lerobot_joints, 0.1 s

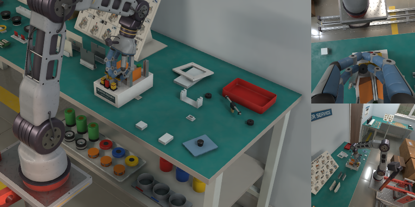R joints 0 9 110 2 83 -86, 678 6 121, -38 4 -93, 9 100 1, 0, tips 18 -7 143, 18 4 142, -18 17 146, -18 -18 146. Torso joints 156. Base. Camera -389 -1053 1100, 62 51 -59, 64 -76 2
{"j1.pos": 0.4, "j2.pos": 9.1, "j3.pos": 109.5, "j4.pos": 2.1, "j5.pos": 83.5, "j6.pos": -86.0, "grip.pos": 0, "thumb_x.pos": 18.4, "thumb_y.pos": -6.7, "thumb_z.pos": 142.9, "index_x.pos": 18.4, "index_y.pos": 4.0, "index_z.pos": 141.6, "middle_x.pos": -18.4, "middle_y.pos": 16.9, "middle_z.pos": 146.4, "ring_x.pos": -18.4, "ring_y.pos": -17.5, "ring_z.pos": 146.3, "t1.pos": 155.5, "forward.pos": 0.0, "left.pos": 0.0, "turn_left.pos": 0.0}

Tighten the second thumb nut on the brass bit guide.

{"j1.pos": 0.7, "j2.pos": 9.1, "j3.pos": 109.3, "j4.pos": 2.4, "j5.pos": 83.6, "j6.pos": -85.3, "grip.pos": 0, "thumb_x.pos": 18.4, "thumb_y.pos": 3.3, "thumb_z.pos": 137.6, "index_x.pos": 18.4, "index_y.pos": -10.6, "index_z.pos": 133.2, "middle_x.pos": -18.4, "middle_y.pos": -11.4, "middle_z.pos": 132.4, "ring_x.pos": -18.4, "ring_y.pos": 11.5, "ring_z.pos": 132.2, "t1.pos": 155.5, "forward.pos": 0.0, "left.pos": -0.1, "turn_left.pos": 0.0}
